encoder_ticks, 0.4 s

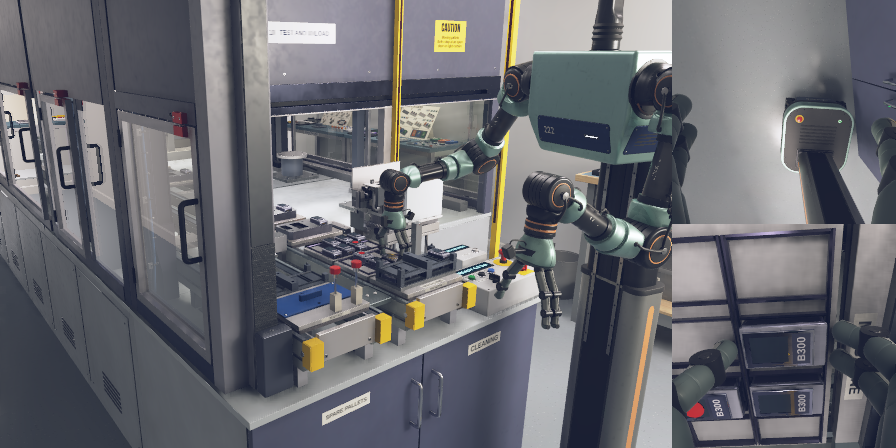R joints -12 41 98 41 -84 -100, 363 -442 187, 0 0 -100, -27 96 0, 69, tips 0 -44 146, 12 43 147, -12 42 146. L joints 2 -2 120 -3 -114 89, 427 230 310, 13 1 -99, 2 -100 0, 126, tips 0 75 145, 12 -74 147, -12 -74 147. Torso joints 931. Base. Camera 1183 1061 798, -37 -88 -29, -92 39 0
1915,2517,3158,2510,1092,906,69,0,-44,146,12,43,147,-12,42,146,2071,2020,3412,2013,747,3065,126,0,75,145,12,-74,147,-12,-74,147,931,0,0,2048

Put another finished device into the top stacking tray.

1915,2508,3152,2497,1098,901,63,0,-39,146,12,38,147,-12,37,146,2072,2020,3411,2014,747,3065,126,0,75,145,12,-74,147,-12,-74,147,931,0,0,2048
